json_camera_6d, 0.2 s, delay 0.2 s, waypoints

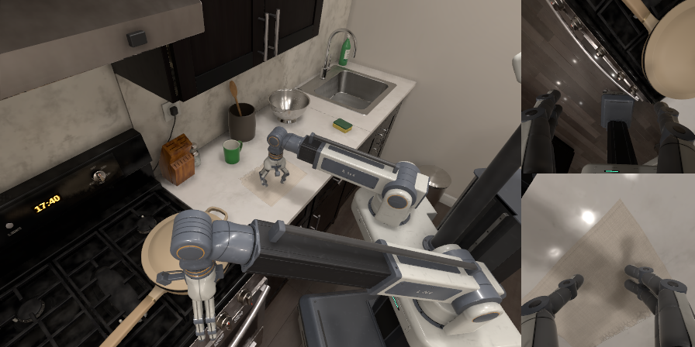R 54 36 1276, -4 72 69, -99 8 -15, 57, tips 0 -43 146, 12 31 147, -12 31 147. L -117 278 641, -2 72 69, -11 -69 72, 126, tips 0 75 145, 12 -74 147, -12 -74 147. Camera 952, 2 -72 -69
{"right": {"position": [0.054, 0.036, 1.276], "rotation": [0.163, 0.691, -0.704, -0.986, 0.083, -0.147], "gripper": 0.057, "thumb": [0.000, -0.043, 0.146], "index": [0.012, 0.031, 0.147], "middle": [-0.012, 0.031, 0.147]}, "left": {"position": [-0.117, 0.278, 0.641], "rotation": [-0.994, 0.059, -0.090, -0.106, -0.690, 0.716], "gripper": 0.126, "thumb": [0.000, 0.075, 0.145], "index": [0.012, -0.074, 0.147], "middle": [-0.012, -0.074, 0.147]}}

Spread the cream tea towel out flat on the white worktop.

{"right": {"position": [0.052, 0.045, 1.265], "rotation": [0.006, 0.700, -0.714, -0.999, -0.027, -0.035], "gripper": 0.044, "thumb": [0.000, -0.032, 0.146], "index": [0.012, 0.026, 0.147], "middle": [-0.012, 0.025, 0.147]}, "left": {"position": [-0.117, 0.277, 0.641], "rotation": [-0.994, 0.059, -0.090, -0.106, -0.691, 0.715], "gripper": 0.126, "thumb": [0.000, 0.075, 0.145], "index": [0.012, -0.074, 0.147], "middle": [-0.012, -0.074, 0.147]}}
